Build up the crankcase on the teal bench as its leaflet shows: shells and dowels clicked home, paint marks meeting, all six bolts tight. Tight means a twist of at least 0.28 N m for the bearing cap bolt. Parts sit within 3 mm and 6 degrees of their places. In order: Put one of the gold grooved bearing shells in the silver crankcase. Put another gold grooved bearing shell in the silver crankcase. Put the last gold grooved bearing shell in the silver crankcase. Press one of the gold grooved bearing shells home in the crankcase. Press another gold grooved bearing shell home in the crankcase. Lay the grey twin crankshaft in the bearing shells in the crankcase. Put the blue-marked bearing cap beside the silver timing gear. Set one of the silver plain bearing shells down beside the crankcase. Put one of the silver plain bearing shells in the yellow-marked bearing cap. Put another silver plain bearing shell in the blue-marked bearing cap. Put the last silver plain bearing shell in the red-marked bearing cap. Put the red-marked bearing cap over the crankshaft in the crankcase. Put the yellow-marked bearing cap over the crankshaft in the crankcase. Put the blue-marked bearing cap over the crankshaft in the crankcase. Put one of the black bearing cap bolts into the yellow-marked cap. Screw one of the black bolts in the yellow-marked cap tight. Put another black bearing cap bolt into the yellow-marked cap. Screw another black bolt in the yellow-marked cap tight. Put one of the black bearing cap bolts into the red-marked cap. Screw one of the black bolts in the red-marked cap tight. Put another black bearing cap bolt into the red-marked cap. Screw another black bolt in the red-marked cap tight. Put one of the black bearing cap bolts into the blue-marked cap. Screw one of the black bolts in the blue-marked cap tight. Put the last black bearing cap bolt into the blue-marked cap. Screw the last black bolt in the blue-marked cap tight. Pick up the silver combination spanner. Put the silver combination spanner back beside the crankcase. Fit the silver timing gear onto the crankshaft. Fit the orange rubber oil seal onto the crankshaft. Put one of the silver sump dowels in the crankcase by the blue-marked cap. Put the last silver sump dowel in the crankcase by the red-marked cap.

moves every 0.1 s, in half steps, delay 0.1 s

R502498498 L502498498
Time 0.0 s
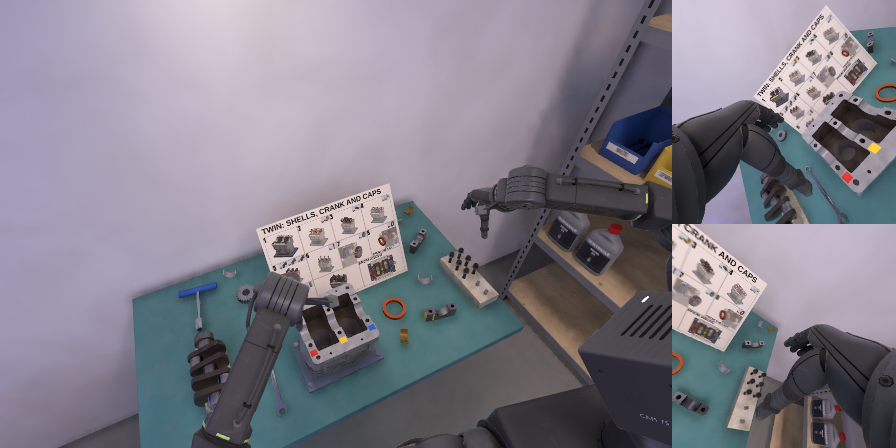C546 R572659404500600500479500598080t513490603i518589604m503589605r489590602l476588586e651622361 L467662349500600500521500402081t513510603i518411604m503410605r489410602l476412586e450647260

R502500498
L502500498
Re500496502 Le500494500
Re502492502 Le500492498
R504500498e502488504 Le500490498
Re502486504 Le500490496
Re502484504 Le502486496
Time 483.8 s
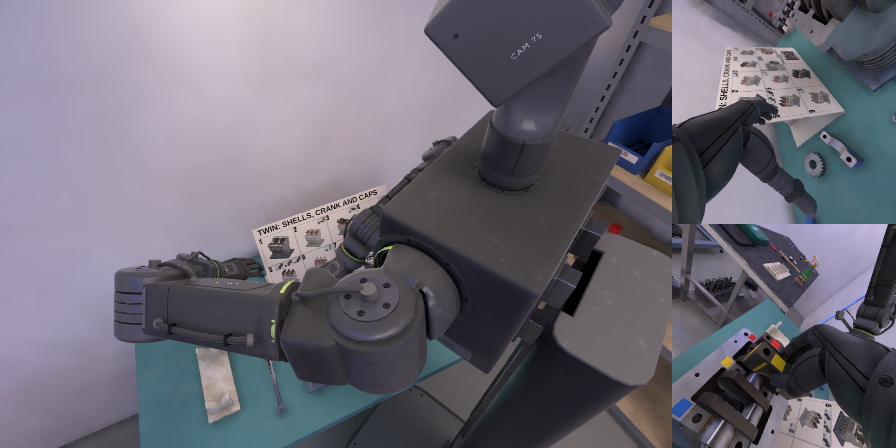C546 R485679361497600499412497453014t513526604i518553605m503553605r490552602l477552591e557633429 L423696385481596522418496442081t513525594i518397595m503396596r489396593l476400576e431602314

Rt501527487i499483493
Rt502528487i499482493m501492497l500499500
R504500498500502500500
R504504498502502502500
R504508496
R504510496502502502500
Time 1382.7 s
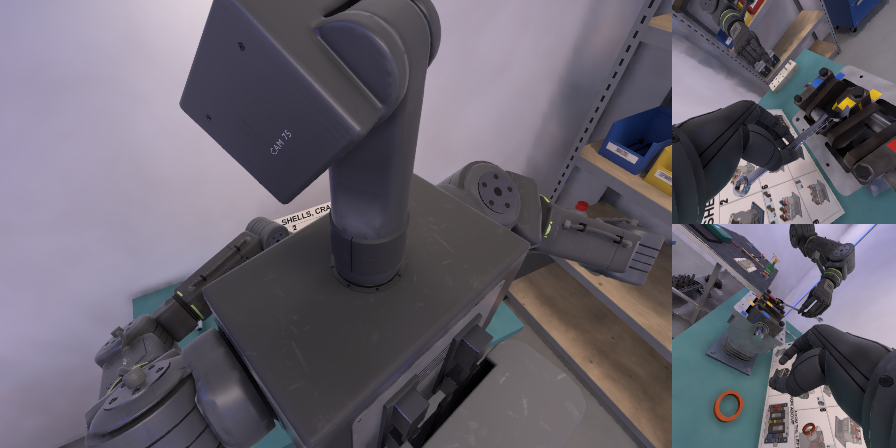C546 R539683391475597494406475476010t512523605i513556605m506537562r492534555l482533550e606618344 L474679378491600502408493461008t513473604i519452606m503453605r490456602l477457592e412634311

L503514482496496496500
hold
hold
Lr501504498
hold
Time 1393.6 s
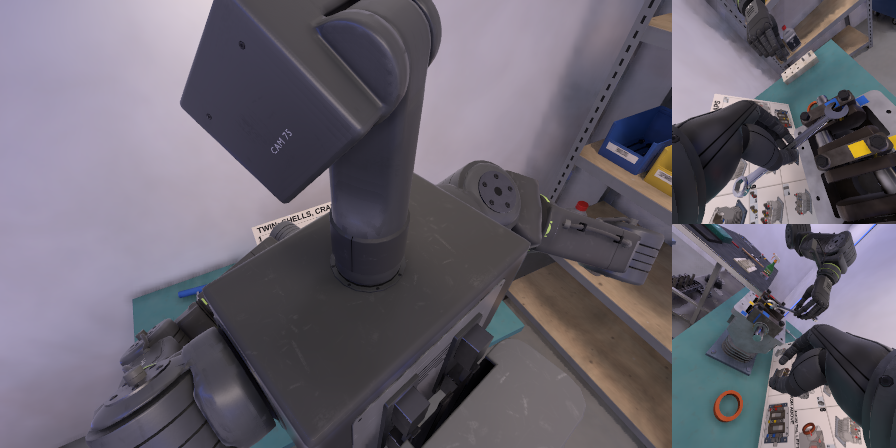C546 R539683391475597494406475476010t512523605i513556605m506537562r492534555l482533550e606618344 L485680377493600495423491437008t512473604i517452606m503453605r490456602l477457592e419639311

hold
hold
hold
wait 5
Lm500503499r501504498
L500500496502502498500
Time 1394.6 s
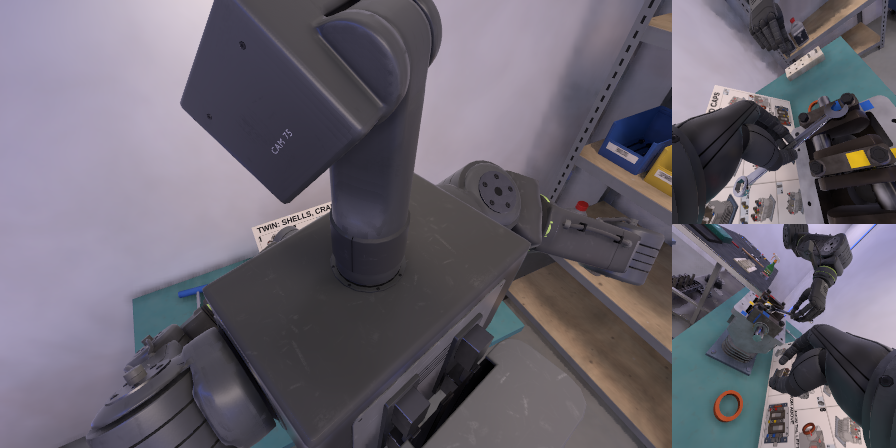C546 R539683391475597494406475476010t512523605i513556605m506537562r492534555l482533550e606618344 L486682377494600493427491432008t513472604i517452606m503453605r490455602l477457592e421641310

L498500494
L500498492502504496500
L502498492
L506498494
L508500494
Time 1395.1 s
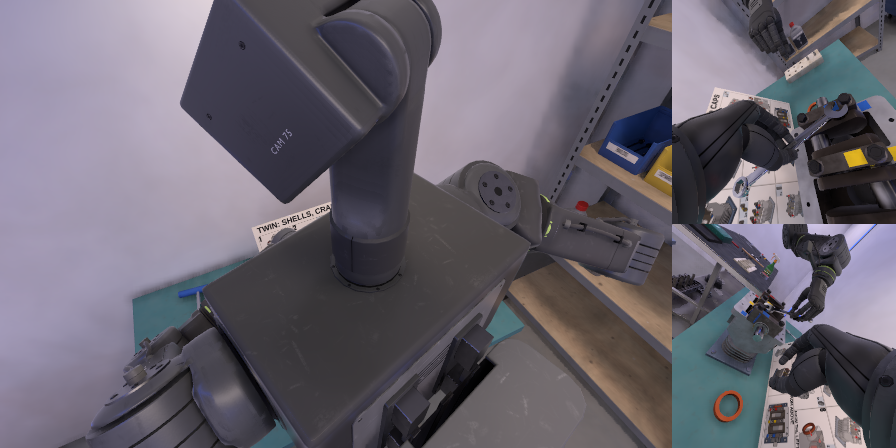C546 R539683391475597494406475476010t512523605i513556605m506537562r492534555l482533550e606618344 L486682376496600494426493434008t513473604i517452606m503453606r490456602l477457592e421641309

L510500494
L510500494
L508500492
L508500492
L508502492
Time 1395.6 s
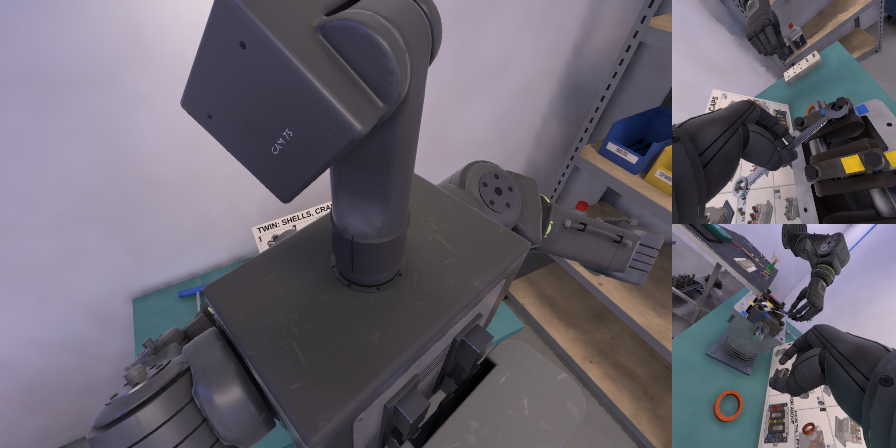C546 R539683391475597494406475476010t512523605i513556605m506537562r492534555l482533550e606618344 L488683376496600494426493434008t513473604i517452606m503453606r490456602l477457592e421642309

L508502494
L508502494
hold
L504500496
hold
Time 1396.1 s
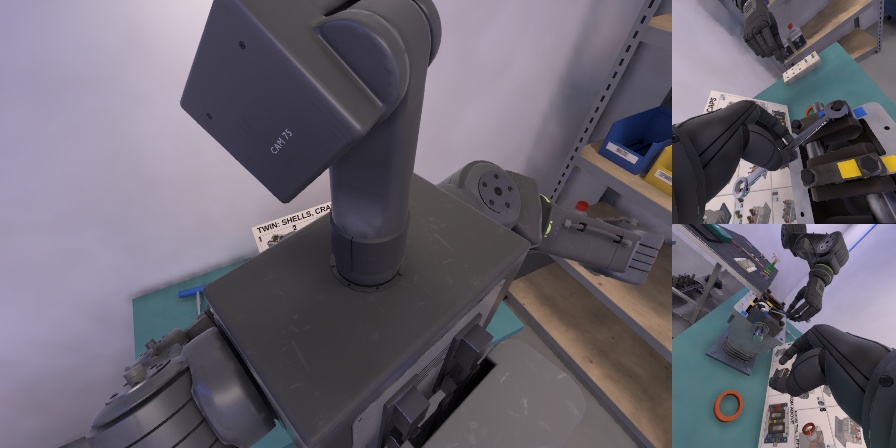C546 R539683391475597494406475476010t512523605i513556605m506537562r492534555l482533550e606618344 L489683375496600494426493434008t513473604i517452606m503453606r490456602l477457592e422642309

L502498496
hold
hold
hold
hold
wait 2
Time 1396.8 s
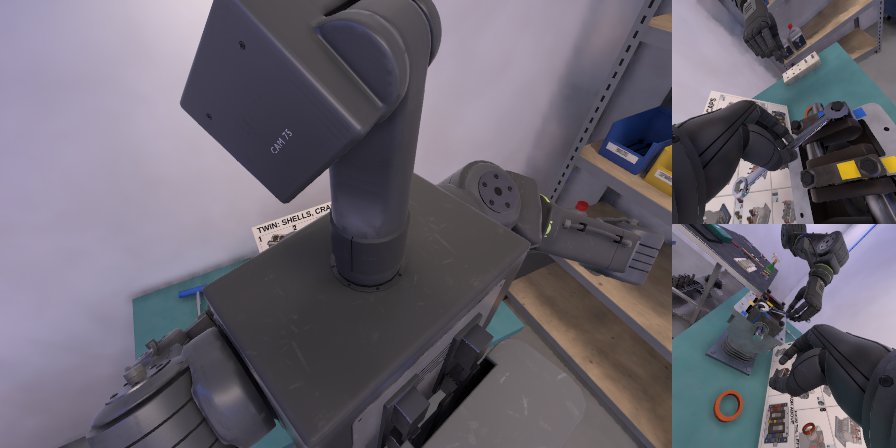C546 R539683391475597494406475476010t512523605i513556605m506537562r492534555l482533550e606618344 L489683375496600494425493434008t513473604i517452606m503453606r490456602l477457592e422642309

hold
L502498498500502500500
L504498502500508500500
L508498506500514500500
L510498508500518500500
L512498508502520500500
L512498508502522500500
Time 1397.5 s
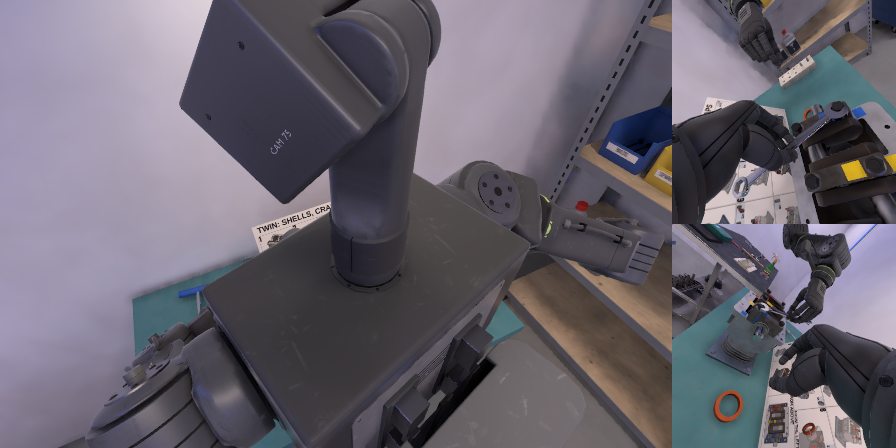C546 R539683391475597494406475476010t512523605i513556605m506537562r492534555l482533550e606618344 L491683376496600494421493440008t513473604i517452606m503453605r490456602l477457592e423641311

L510498506500522500500
L510498508500520500500
L512498506500520500500
L512498506500520500500
L514498506500522500500
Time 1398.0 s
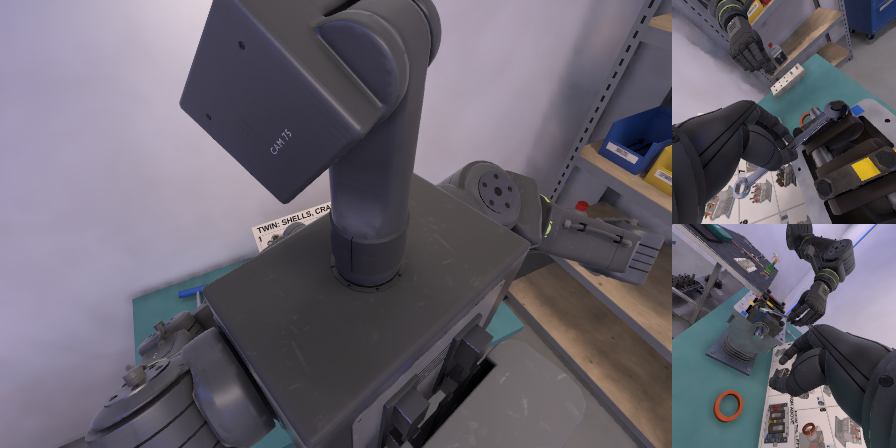C546 R539683391475597494406475476010t512523605i513556605m506537562r492534555l482533550e606618344 L493683378495600495412493452008t513473604i517452606m503453605r490456602l477457592e425639315

L514498506500522500500
L514498506500522500500e511484526
L514498506502520500500
L514498506502520500500t501484494i500508497r500502499e507478528
L516498506500520500500
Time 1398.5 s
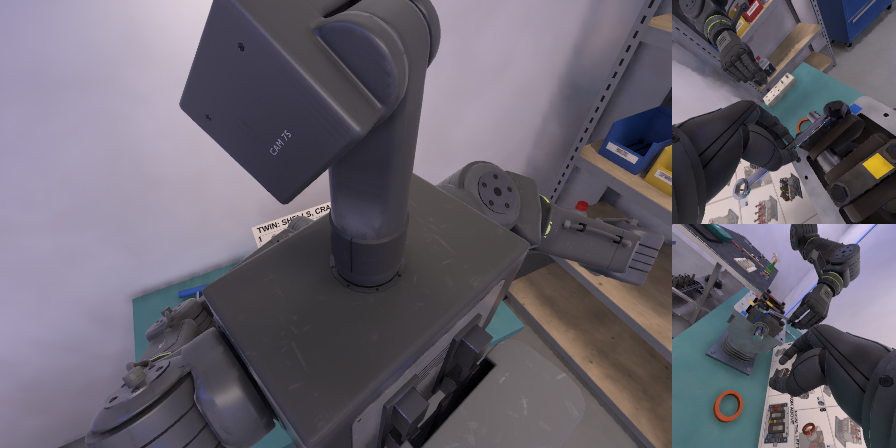C546 R539683391475597494406475476010t512523605i513556605m506537562r492534555l482533550e606618344 L495683380494600496406493466008t513473604i517452606m503454605r490456601l477457592e427636320

L516498504500522500500e511476528
L514498504500522500500
L516498504500522500500
L516498502500520500500
L516496502500520500500
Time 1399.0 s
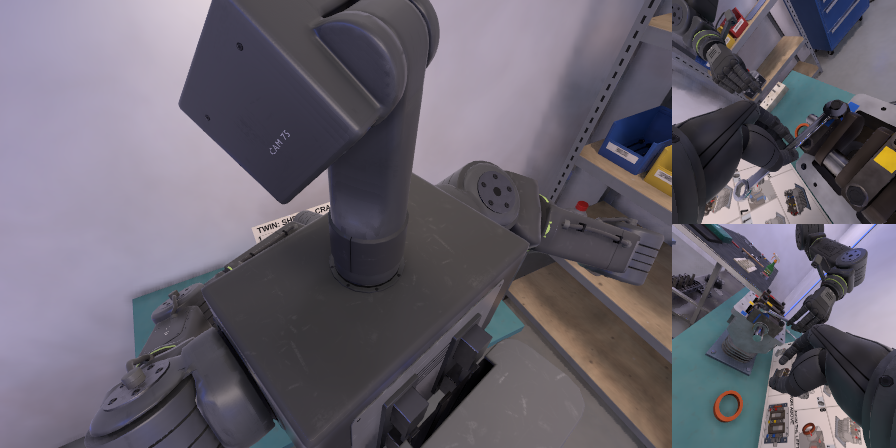C546 R539683391475597494406475476010t512523605i513556605m506537562r492534555l482533550e606618344 L498683381493600497402493481008t514474604i518452605m503454605r490457601l477457592e429633325

L514496502502516500500
hold
hold
L504498498500502500500
Lt498483494
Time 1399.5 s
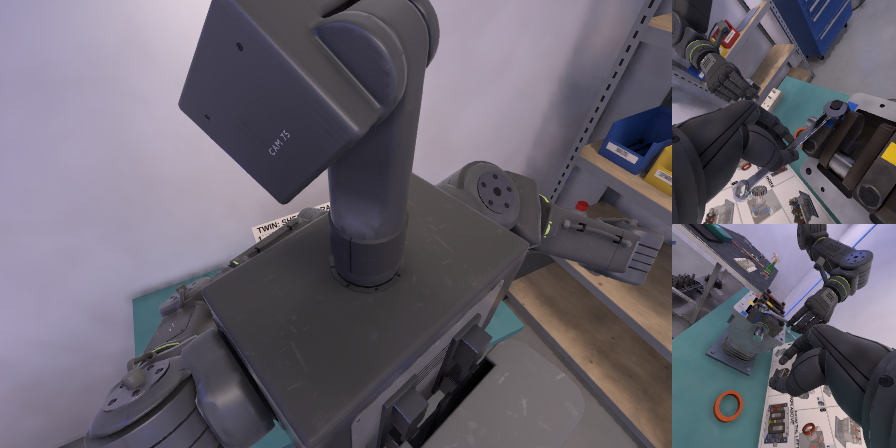C546 R539683391475597494406475476010t512523605i513556605m506537562r492534555l482533550e606618344 L500683382493600498401493489008t514474604i518452605m503454605r490457601l477457592e432631327

hold
hold
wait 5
L498498496500492498500
L494498496502486500500
L496492494508486504500
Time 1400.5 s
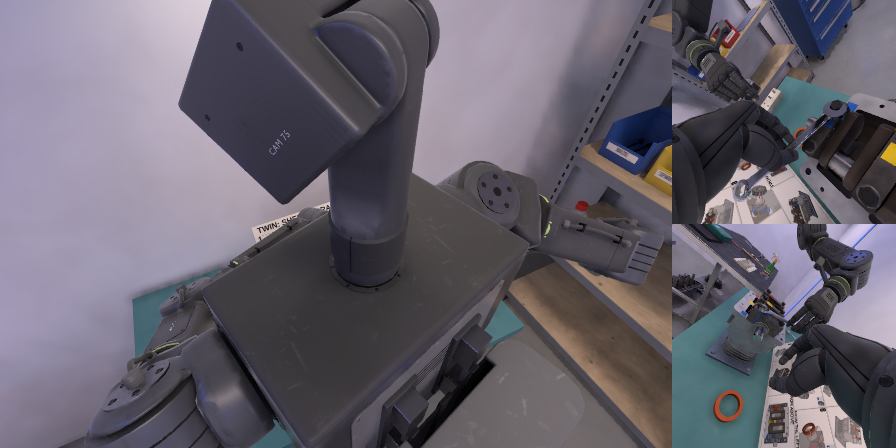C546 R539683391475597494406475476010t512523605i513556605m506537562r492534555l482533550e606618344 L500683382493600497401493489008t514474604i518452605m503454605r490457601l477457592e432631327

L500486492514492510500
L502482490518496513500
L502482492520500515500
L504482492518500513500
L502484494514500512500
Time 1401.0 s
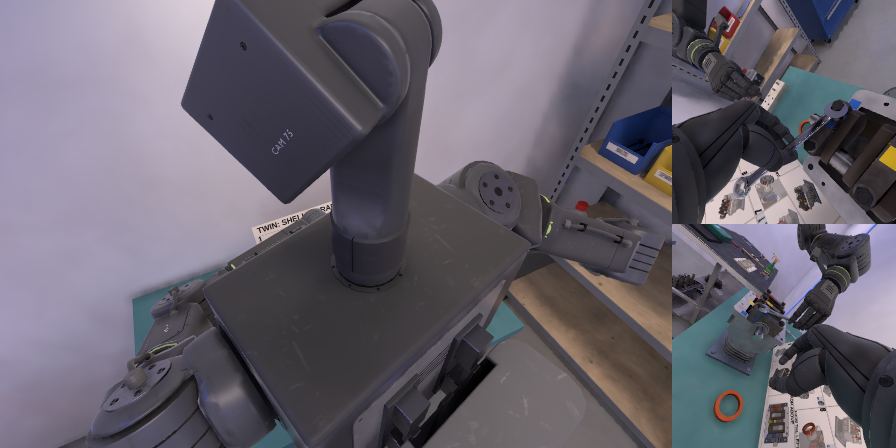C546 R539683391475597494406475476010t512523605i513556605m506537562r492534555l482533550e606618344 L499681381486599507402487482008t513473604i518452606m503453605r490456601l477457592e429631325

hold
hold
hold
hold
L500498498
hold
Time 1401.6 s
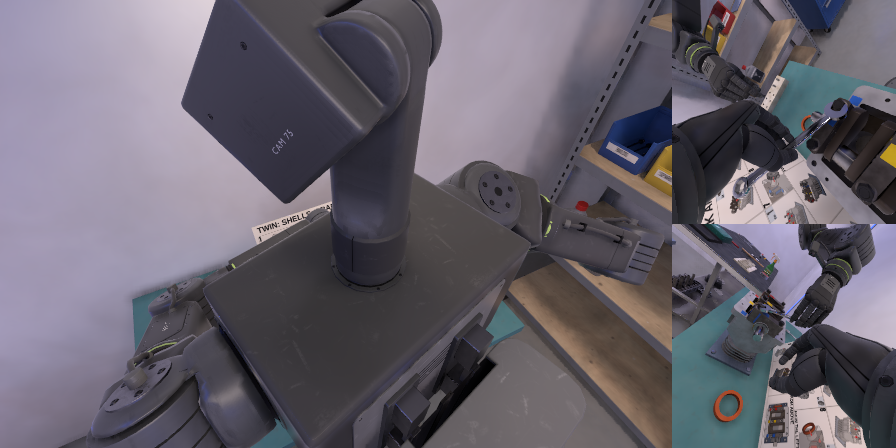C546 R539683391475597494406475476010t512523605i513556605m506537562r492534555l482533550e606618344 L500679381482598512403484481008t513473604i518452606m503453605r490456601l477457592e428630326

hold
hold
L498498498
hold
L498498498
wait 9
L498496500
L496494502
L494492506
